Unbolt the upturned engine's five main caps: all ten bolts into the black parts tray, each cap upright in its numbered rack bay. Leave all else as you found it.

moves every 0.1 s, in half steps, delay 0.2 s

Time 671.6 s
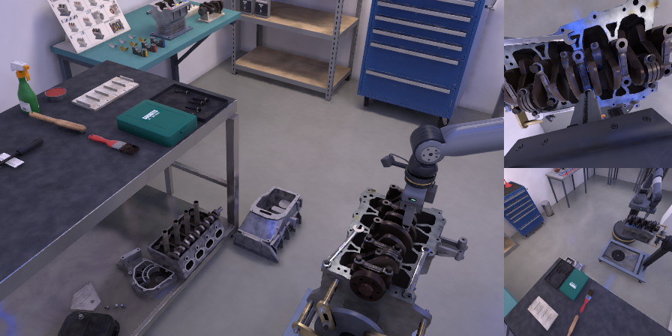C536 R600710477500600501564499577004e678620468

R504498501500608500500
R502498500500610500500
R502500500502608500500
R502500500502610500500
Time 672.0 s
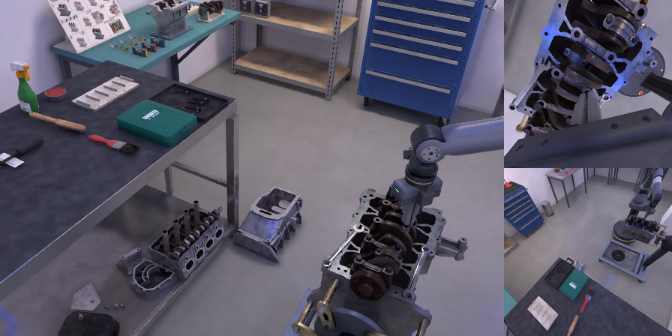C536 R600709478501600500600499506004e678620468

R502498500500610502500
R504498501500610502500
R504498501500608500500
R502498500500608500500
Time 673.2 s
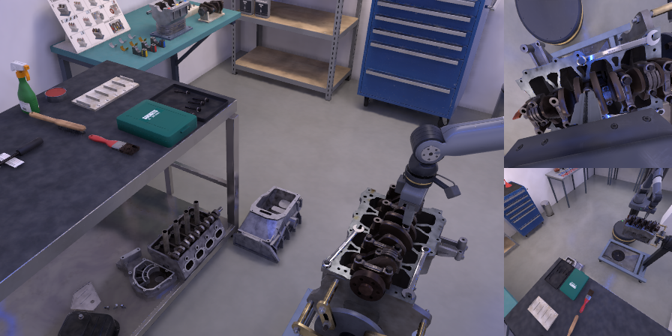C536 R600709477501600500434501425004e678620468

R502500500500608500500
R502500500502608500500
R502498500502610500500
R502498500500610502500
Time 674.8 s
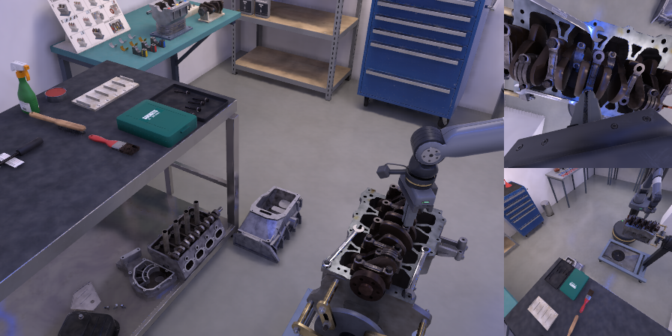C536 R600711478500600500492500600004e678620468

R502516500500484498500
R502516502500464498500
R502516500500432498500
R502516500500404498500
R502516500500390498500
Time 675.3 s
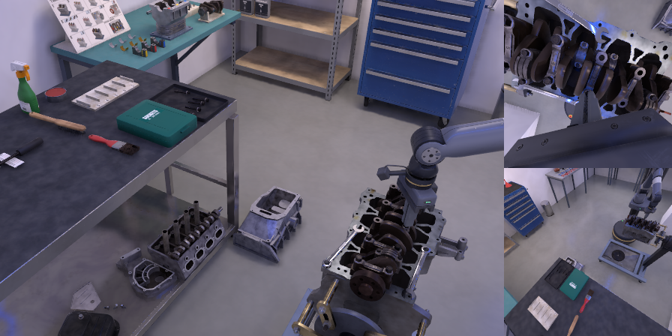C536 R600711478500600501466499594004e678620468

R502516500498388498500
R502516500498388498500
R502516500498388500500
R502516500500388500500
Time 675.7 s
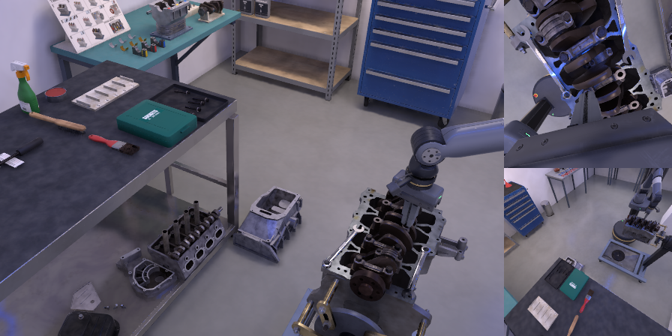C536 R600711478500600500413500550004e678620468

R502514500500388498500
R502514500500386498500
R502514500498388498500
R502514500498388498500
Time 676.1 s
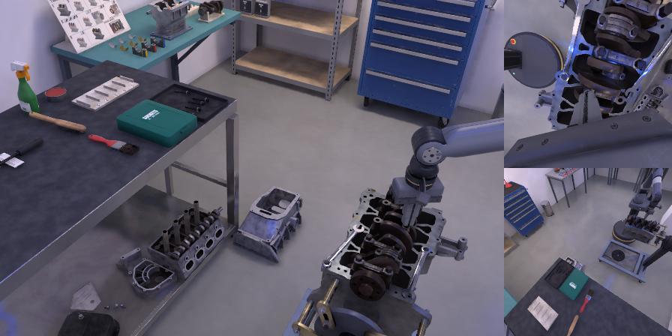C536 R600711478500600501408500460004e678620468

R502514500500388498500
R502514500500390498500
R502514500500388498500
R502514500500388498500
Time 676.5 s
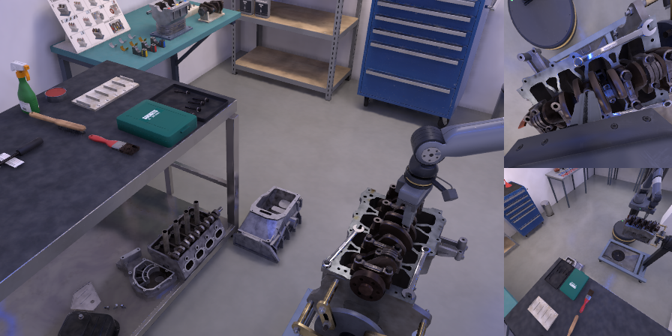C536 R600710478500600501456501410004e678620468

R502514500500388498500
R502514500498388498500
R502516498498388498500
R502516498500386498500
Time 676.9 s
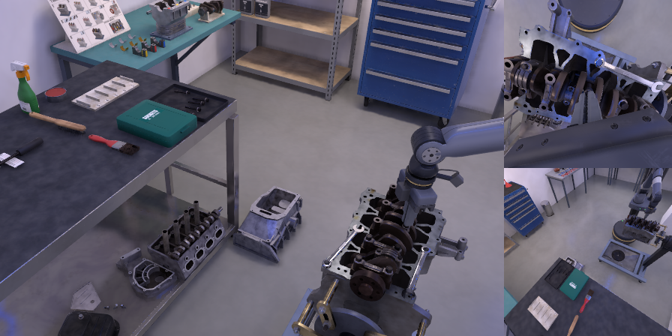C536 R600710478500600501536501407004e678620468

R502514498500388498500
R502514500500390498500
R502514500498390498500
R502514500498388498500
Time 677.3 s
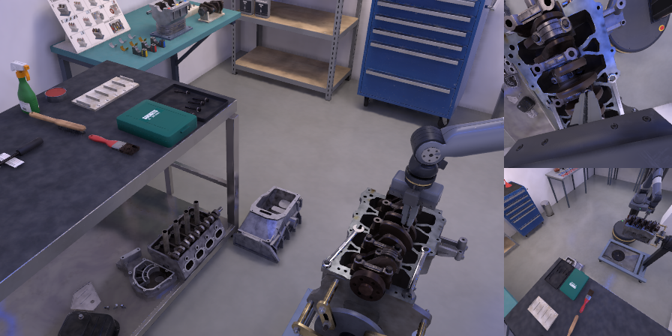C536 R600710478500600501593500464004e678620468

R504514501500390500500
R504514501500390500500
R504516501500386498500
R504516501500386498500
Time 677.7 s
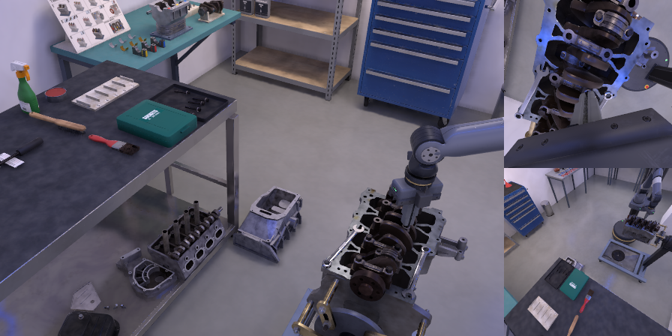C536 R600710478500600501591500542004e678620468

R504514501500394498500
R504516501500434498500
R504516501500476498500
hold
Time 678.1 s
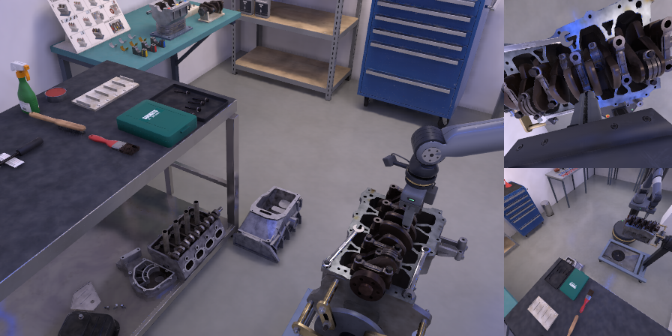C536 R600710478500600501536499593004e678620468

hold
R504502501
R504492501500502498500
R504490501500514500500
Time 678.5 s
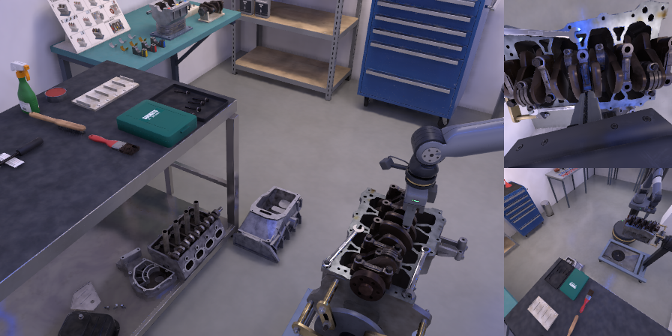C536 R600710478500600501532499595004e678620468

R502492500500534500500
R502496500500566500500
R500498500500594502500
R502498500500608502500
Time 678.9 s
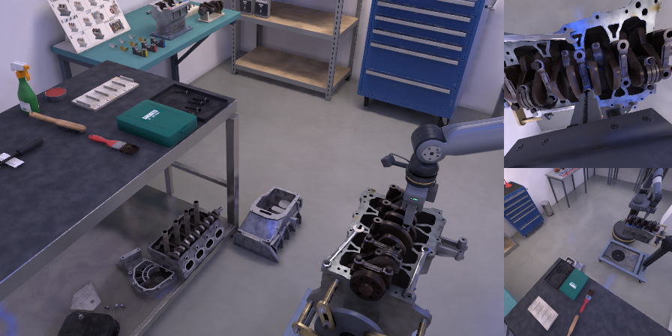C536 R600709477501600501549499587004e678620468

R502500502500608500500
R502500502500610500500
R502500500502610500500
R502498500502610500500
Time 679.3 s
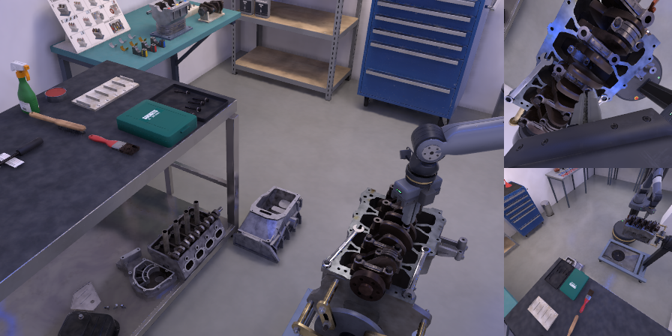C536 R600709478501600500596499527004e678620468

R502500500500610500500
R502500500500610502500
R504498501500608500500
R504498501500608500500
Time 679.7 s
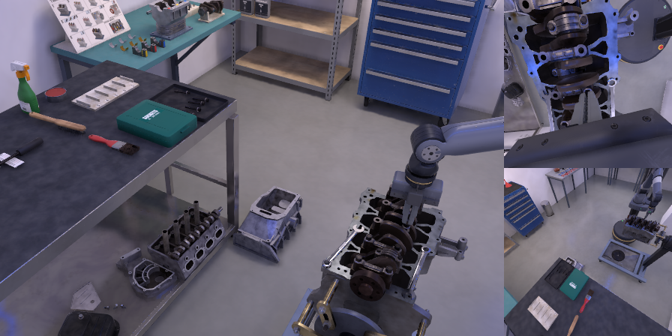C536 R600709477500600501579500439004e678620468

R502500502500610500500
R502500502502610500500
R502498500502610500500
R502498500500610502500
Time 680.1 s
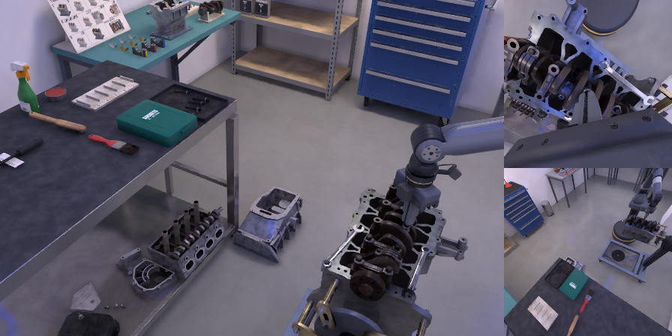C536 R600709477501600500520500402004e678620468

R502498500500610502500
R504498501500610500500
R502498500500610500500
R502498500502610502500
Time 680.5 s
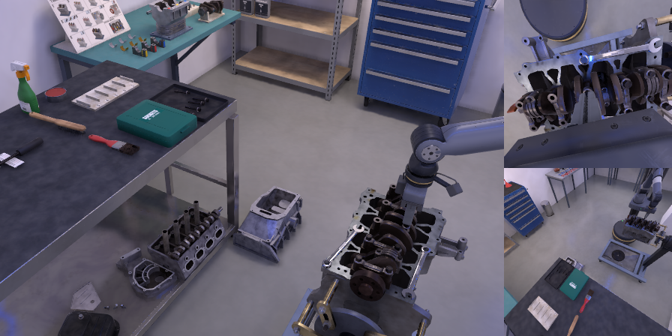C536 R600709477501600500434501425004e678620468

R502498502502608502500
R504498501500610500500
R502500500500608500500
R502500500500608502500
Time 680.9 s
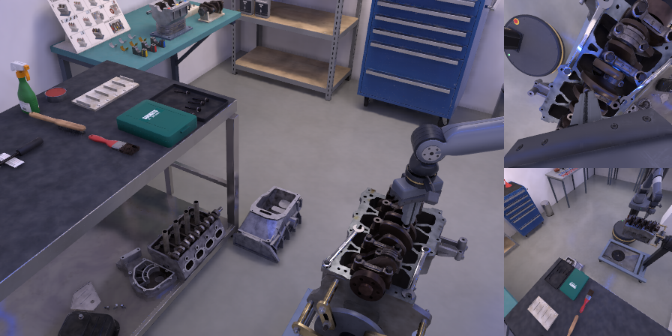C536 R600709477500600501401501487004e678620468

R502498500500610502500
R502498502500612500500
R502498500502610500500
R502500500502608500500
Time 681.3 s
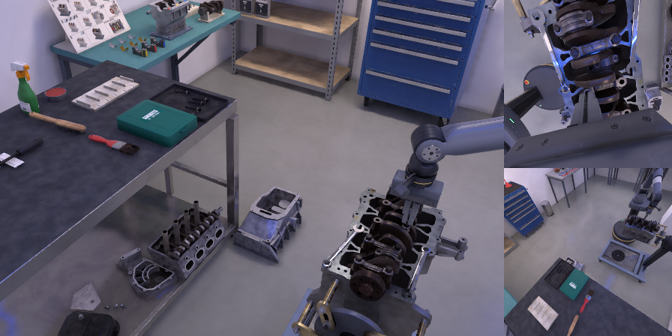C536 R600709477500600500423500564004e678620468

R504500501500604502500
R504504503500564502500
R502506500500522500500
R502512500
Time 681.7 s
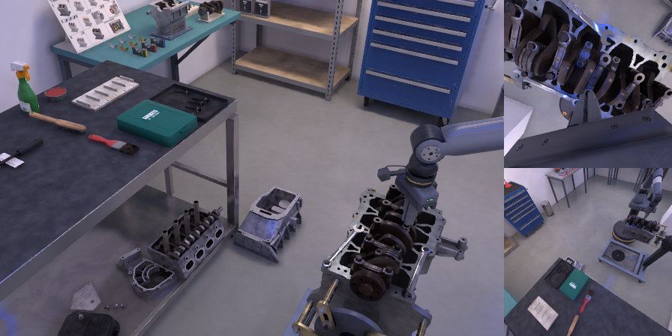C536 R600709478500600500488500599004e678620468

R502516500
hold
R504516501
hold
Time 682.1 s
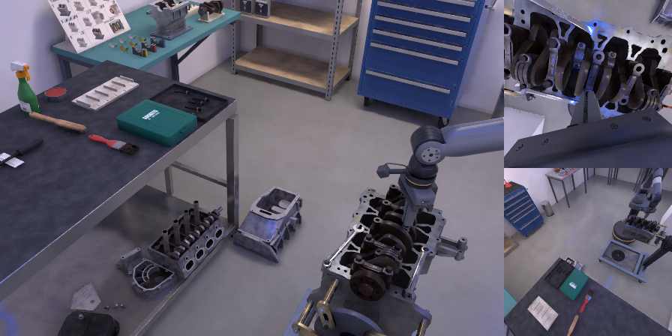C536 R600710477500600500492500600004e678620468

hold
R504516501500484498500
R504516501500464498500
R502516500500432498500
R502516500500404498500
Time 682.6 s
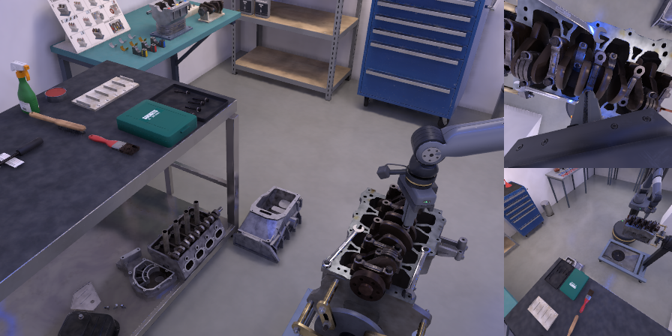C536 R600710477500600501474499597004e678620468

R502516500500392498500
R502516500500388498500
R502516500498386498500
R502516500498388498500
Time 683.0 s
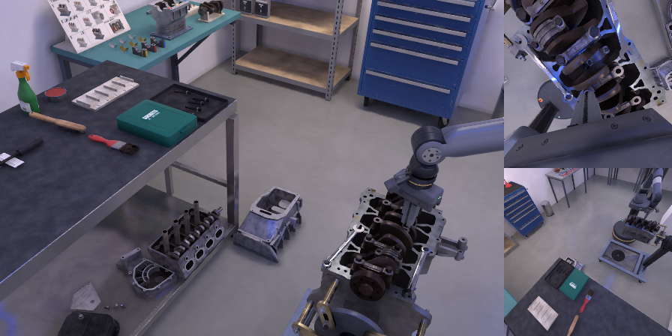C536 R600710477500600501419500558004e678620468

R502516500500388498500
R502516500500388500500
R502516500498388498500
R502516500498388498500
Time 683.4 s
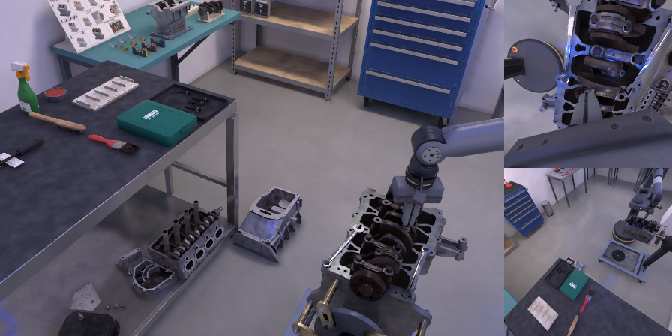C536 R600710477500600501402500480004e678620468

R502516500500388498500
R502516500500390498500
R502516500498388498500
R502516498498386498500
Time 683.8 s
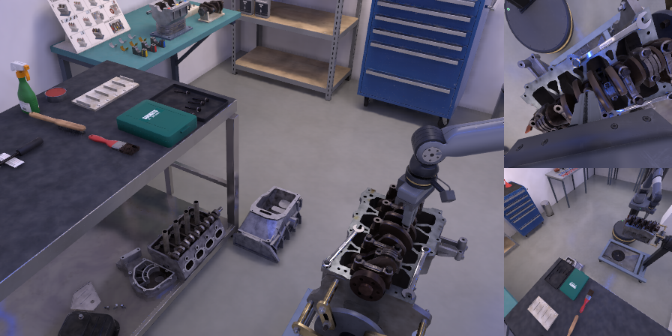C536 R600710478500600501447501415004e678620468

R502516498500388498500
R502516498500390498500
R502516498500388498500
R502516498498388498500
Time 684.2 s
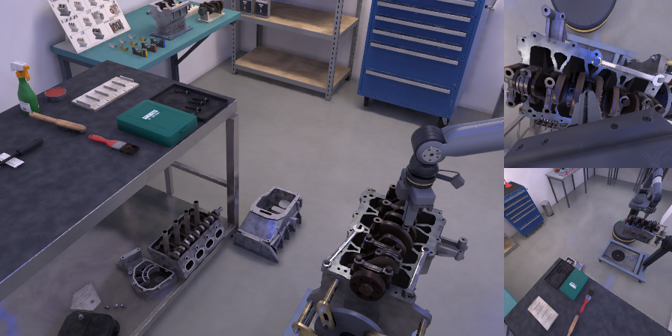C536 R600710478500600501536501407004e678620468

R502516498498388498500
R502516498500386498500
R502516498500388498500
R504516499498388498500
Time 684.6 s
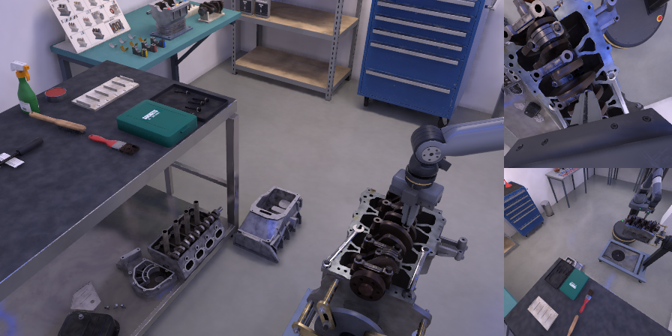C536 R600710478500600501588500453004e678620468

R504516499498388498500
R504516499500388498500
R504516499500388498500
R504516499498388498500
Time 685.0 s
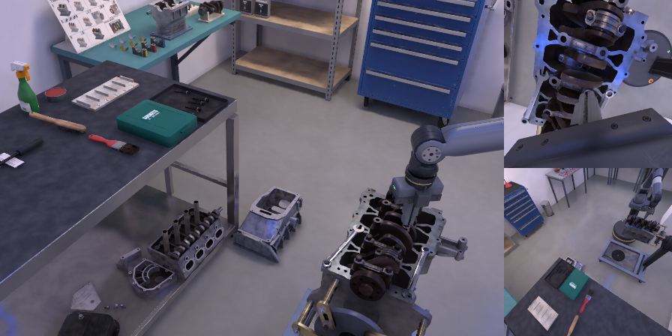C536 R600710478500600501594500533004e678620468

R504516499498386498500
R504516499500396498500
R504516499500434498500
hold
